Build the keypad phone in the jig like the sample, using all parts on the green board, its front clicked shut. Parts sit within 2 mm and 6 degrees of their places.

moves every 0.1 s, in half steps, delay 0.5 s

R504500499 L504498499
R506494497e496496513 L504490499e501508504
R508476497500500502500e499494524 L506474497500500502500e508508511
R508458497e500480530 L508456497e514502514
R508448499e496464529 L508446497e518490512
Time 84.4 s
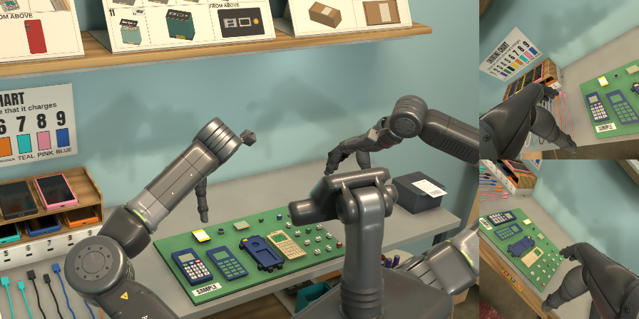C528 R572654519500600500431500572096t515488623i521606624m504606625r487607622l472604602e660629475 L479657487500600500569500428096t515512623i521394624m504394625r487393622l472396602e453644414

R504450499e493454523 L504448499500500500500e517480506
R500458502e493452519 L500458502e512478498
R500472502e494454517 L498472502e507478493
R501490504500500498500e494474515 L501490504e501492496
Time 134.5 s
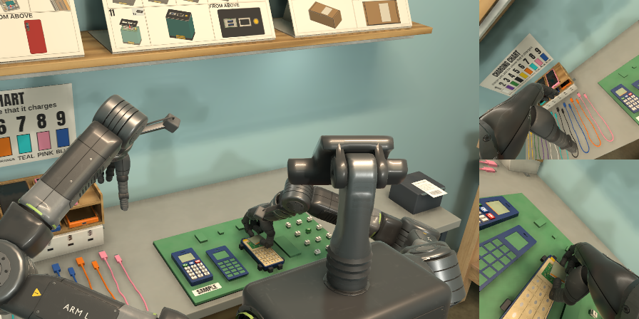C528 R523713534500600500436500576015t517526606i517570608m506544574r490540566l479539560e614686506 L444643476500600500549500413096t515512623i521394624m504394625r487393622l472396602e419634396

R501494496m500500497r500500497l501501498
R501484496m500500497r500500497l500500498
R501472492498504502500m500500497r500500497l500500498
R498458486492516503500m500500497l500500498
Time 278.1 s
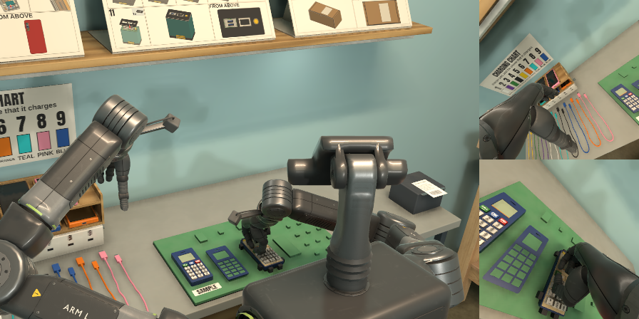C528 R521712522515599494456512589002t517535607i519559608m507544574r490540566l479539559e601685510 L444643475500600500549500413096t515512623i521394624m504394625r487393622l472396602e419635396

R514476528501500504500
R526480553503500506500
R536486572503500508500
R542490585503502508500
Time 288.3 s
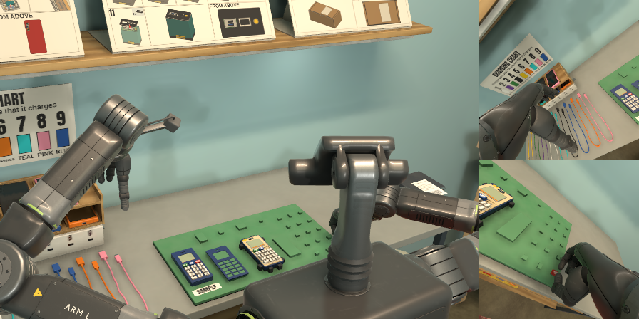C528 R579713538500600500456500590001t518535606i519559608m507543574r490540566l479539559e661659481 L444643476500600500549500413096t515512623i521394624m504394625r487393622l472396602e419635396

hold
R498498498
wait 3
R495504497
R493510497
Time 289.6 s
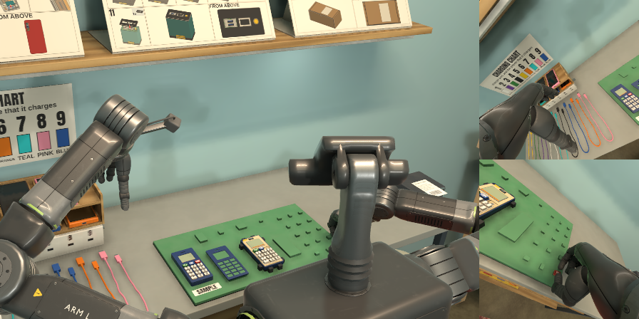C528 R578714538500600500456500590001t518535606i519559608m507543574r490540566l479539559e660660482 L444643476500600500549500413096t515512623i521394624m504394625r487393622l472396602e419635396

Rt500502499i500498499m500500499r500500498l500500499
Rt500502500i500498500m500500501r499500500l500500501
Rt500501500i500499500r499500500l501500500
Rt500502500i500499500m500500498r500500499l500500498
Rt500500501i500499501m499500500r500500501l501500500
Rt500499500i500499500r501500500
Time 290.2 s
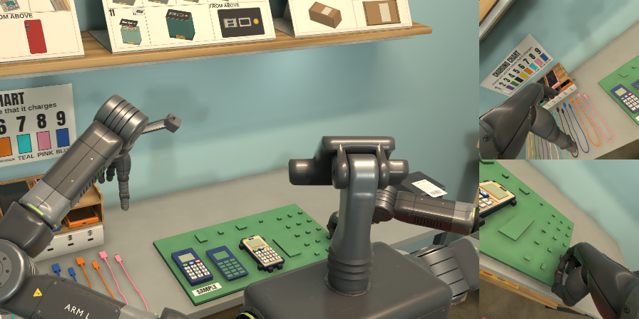C528 R578715537500600500456500590001t518535606i519559608m507543574r490540566l479539559e660660482 L444643476500600500549500413096t515512623i521394624m504394625r487393622l472396602e419635396

Rt500501499i500498499m500500499r500500499l500500499
R500494500m500500497r500500497
R500486498t500503499i500497499l500500497
R489472495m500500497r500500497
R471458492500500498500m500500497l501501498
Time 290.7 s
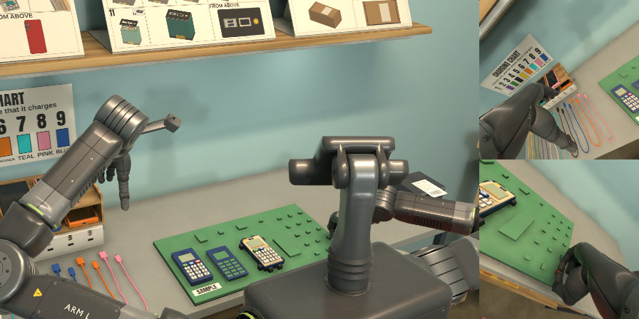C528 R578715537500600500456500590000t518537606i519557608m506543573r490540565l479539559e660660482 L444643476500600500549500413096t515512623i521394624m504394625r487393622l472396602e419635396

R444456488497500494500r500501498
R419468481495500491500r500501498l500501498
R402482480495500491500e400572579
R398492478494500489500e390556576
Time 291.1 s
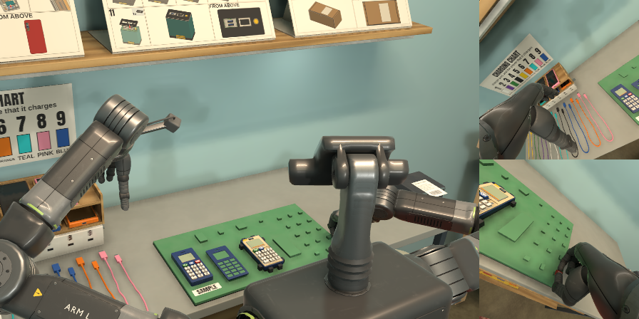C528 R578714537500600500456500590000t517536606i519556608m506543571r490540563l479539557e660660482 L444643476500600500549500413096t515512623i521394624m504394625r487393622l472396602e419635396

R398496478494500489500e380546568
R400496476494500489500
R400500476495500491500t501502499
R402506476497500490500l500500501
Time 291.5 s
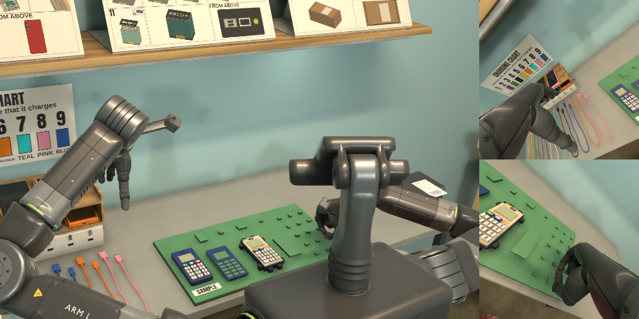C528 R566707535504600497456504590000t517536606i519556608m506543568r490541560l479540555e652669490 L444643475500600500549500413096t515512623i521394624m504394625r487393622l472396602e419635396

R414514478497500490500
R437522483497500492500t500502499i500498499
R462522491
hold
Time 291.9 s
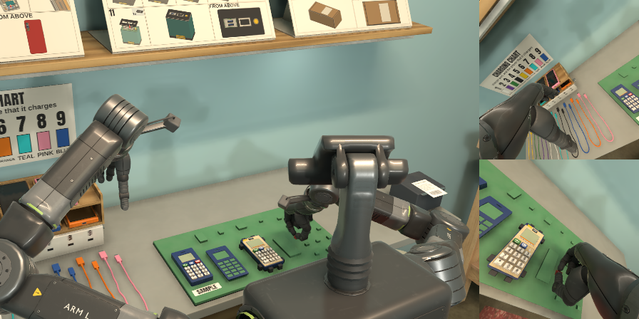C528 R545706530512599493457511590000t517536606i519556608m506543568r490541560l478540554e628679504 L444643476500600500549500413096t515512623i521394624m504394625r487393622l472396602e419634396

R500502498
hold
hold
hold
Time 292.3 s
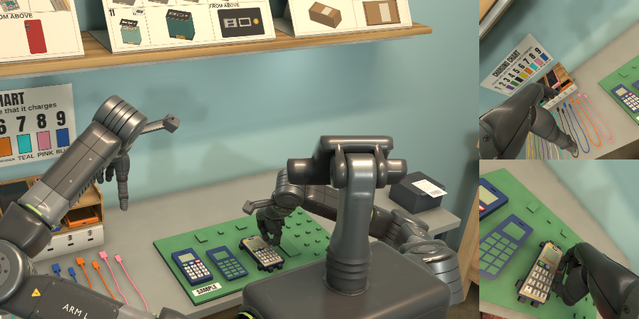C528 R530710527518598490458517589000t518536606i519556608m506543568r490541560l478540555e608683509 L444644476500600500549500413096t515512623i521394624m504394625r487393622l472396602e419634396

hold
hold
R504498499
hold
hold
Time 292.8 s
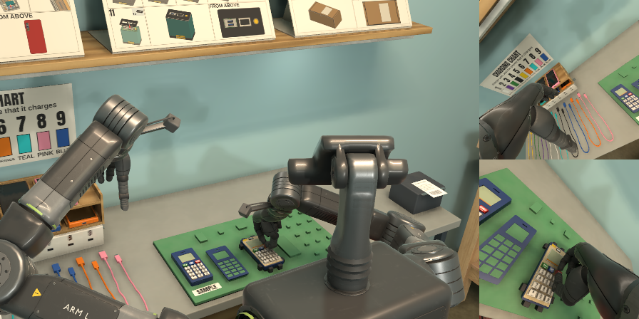C528 R529711527518598490458516589000t518536606i519556608m506543568r490541560l478540555e606684509 L444643475500600500549500413096t515512623i521394624m504394625r487393622l472396602e419634396

hold
R502502498497496505500
R500504500495492507500
R502506500495494507500
hold
R500502498
R497498496
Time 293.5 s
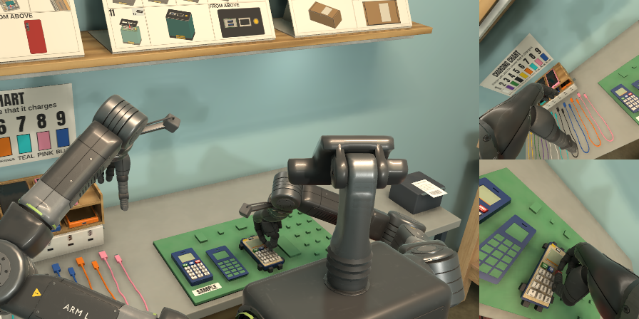C528 R529711527518598490458516589000t518536606i519556608m506543568r490541560l478540555e606684509 L444643475500600500549500413096t515512623i521394624m504394625r487393622l472396602e419634396

R497498496500500502500
R500498498498500502500
R502498500498500502500t500502499r500500501l501500500
Rt500501500
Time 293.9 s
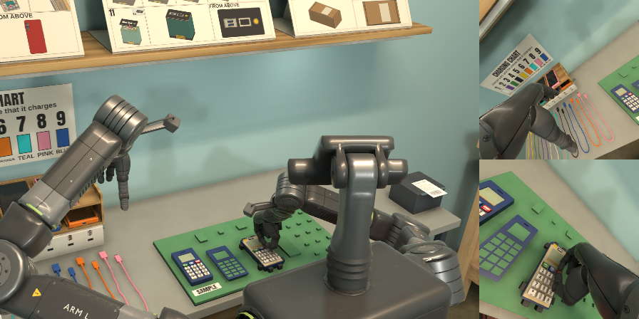C528 R529712527514598488454517587000t518536606i519556608m506543568r490541560l478540555e608685508 L444643476500600500549500413096t515512623i521394624m504394625r487393622l472396602e419634396

Rm500501501
Rt500499501i500502501m500500506r500499506l500499504
hold
Rl501499504
